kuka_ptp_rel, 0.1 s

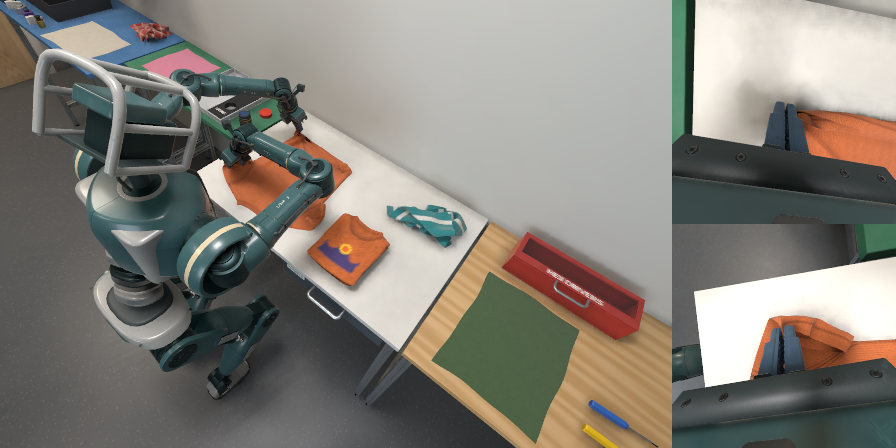R joints 97 2 -98 94 -81 51 -5, 368 181 836, -4 50 -86, 100 9 1, 4. L joints 102 17 -115 55 -80 61 33, 682 148 844, 38 -3 -93, -8 -100 0, 2. Torso joints 250. Base. Camera -128 -610 1690, 51 33 -80, 63 -77 9

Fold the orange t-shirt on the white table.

R: PTP_REL {A1 -0.13, A2 0.15, A3 -0.03, A4 0.06, A5 0.11, A6 0.08, A7 -0.40}
R: GRIP(29.9)
L: GRIP(0.5)
